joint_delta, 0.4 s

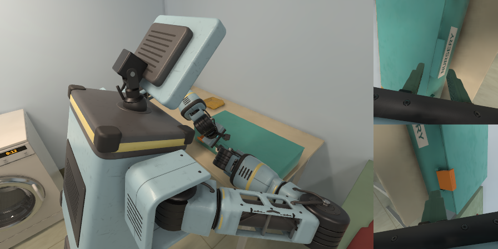R joints 100 46 -100 134 24 -86 5, 474 -165 929, 72 0 -69, 69 1 72, 0. L joints 124 12 -113 111 55 -75 19, 503 9 951, 61 0 -79, -79 0 -61, 44. Torso joints 444. Base. Camera -76 -476 1547, 50 67 -55, 79 -61 -2

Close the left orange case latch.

R544535541519645501454556 L501550453608407472581460 T502 B500500500
